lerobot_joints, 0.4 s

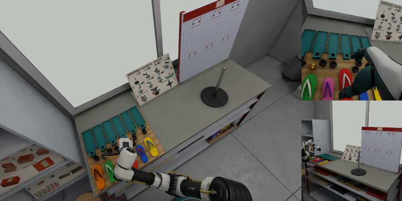R joints 29 6 107 -25 -102 69, 524 -346 189, 35 10 -93, 26 -97 0, 91, tips 15 -7 124, 23 98 126, 6 101 125, -10 40 67, -21 39 59. Torso joints 330. Base. Camera 197 -116 1025, 21 -57 -79, -98 -18 -12
{"j1.pos": 28.6, "j2.pos": 6.5, "j3.pos": 107.3, "j4.pos": -24.5, "j5.pos": -102.1, "j6.pos": 68.7, "grip.pos": 95, "thumb_x.pos": 15.2, "thumb_y.pos": -7.1, "thumb_z.pos": 124.2, "index_x.pos": 23.2, "index_y.pos": 97.8, "index_z.pos": 125.6, "middle_x.pos": 5.9, "middle_y.pos": 100.6, "middle_z.pos": 125.3, "ring_x.pos": -10.0, "ring_y.pos": 39.9, "ring_z.pos": 66.8, "little_x.pos": -21.1, "little_y.pos": 39.0, "little_z.pos": 59.3, "t1.pos": 330.3, "forward.pos": 0.0, "left.pos": 0.0, "turn_left.pos": 0.0}

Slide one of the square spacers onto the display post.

{"j1.pos": 30.7, "j2.pos": 5.9, "j3.pos": 86.5, "j4.pos": -32.0, "j5.pos": -89.5, "j6.pos": 91.9, "grip.pos": 56, "thumb_x.pos": 15.3, "thumb_y.pos": 13.8, "thumb_z.pos": 124.2, "index_x.pos": 23.4, "index_y.pos": 78.7, "index_z.pos": 125.6, "middle_x.pos": 5.8, "middle_y.pos": 80.7, "middle_z.pos": 125.3, "ring_x.pos": -10.1, "ring_y.pos": 40.0, "ring_z.pos": 66.5, "little_x.pos": -20.8, "little_y.pos": 39.0, "little_z.pos": 59.3, "t1.pos": 330.2, "forward.pos": -0.1, "left.pos": -0.2, "turn_left.pos": 0.0}
